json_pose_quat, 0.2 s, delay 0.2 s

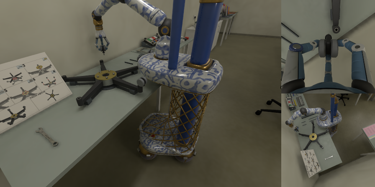R 642 39 950, 0 -1 -100, 94 34 0, 40, tips 0 -31 145, 27 17 145, -18 11 143. Base. Camera -345 842 1296, 49 -66 -56, -81 -58 -3
{"arm": {"position": [0.642, 0.039, 0.950], "rotation": [0.002, 0.577, 0.817, -0.004], "gripper": 0.040, "thumb": [0.000, -0.031, 0.145], "index": [0.027, 0.017, 0.145], "middle": [-0.018, 0.011, 0.143]}, "base": [0.000, 0.000, 0.000]}

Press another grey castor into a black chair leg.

{"arm": {"position": [0.658, 0.075, 0.925], "rotation": [0.002, 0.539, 0.842, -0.002], "gripper": 0.025, "thumb": [0.000, 0.006, 0.124], "index": [-0.016, -0.014, 0.108], "middle": [0.017, -0.009, 0.116]}}
